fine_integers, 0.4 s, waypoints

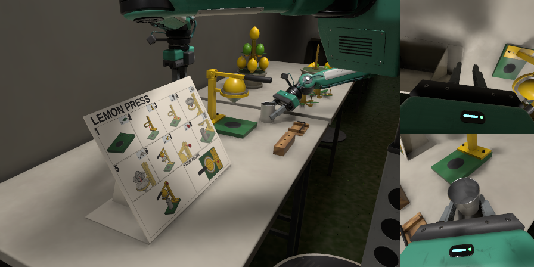R 467 -125 30, 31 79 -53, 93 -37 0, 56. L 498 327 220, 0 0 -100, 30 -95 0, 28. Base. Camera -310 1004 500, 67 -63 -39, -69 -73 0
46717,-12492,3021,-19457,-13231,-10738,5576,49837,32749,22025,31028,4727,19,2771,0,0,0

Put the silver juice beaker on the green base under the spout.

46683,-12487,4534,-19465,-13240,-10763,4265,49839,32726,22030,31022,4725,16,2771,2,-3,1
